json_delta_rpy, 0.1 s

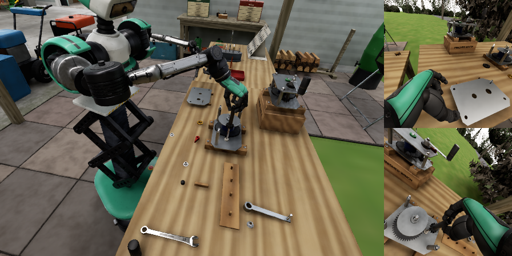R 610 -31 1051, 3 0 -100, 99 16 3, 7, tips 15 35 124, 24 57 125, 6 58 124, -10 43 56, -22 41 51. L 342 458 937, 11 -63 -77, -98 -17 0, 51, tips 15 -1 124, 15 -92 126, 6 -44 75, -10 -40 66, -21 -39 59. Base. Camera 662 -687 1447, -24 74 -62, 93 35 5

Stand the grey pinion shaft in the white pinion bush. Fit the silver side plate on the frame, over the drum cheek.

{"right": {"position": {"x": 0.2, "y": 0.1, "z": -2.6}, "grip": 0.00}, "left": {"grip": 0.53}}
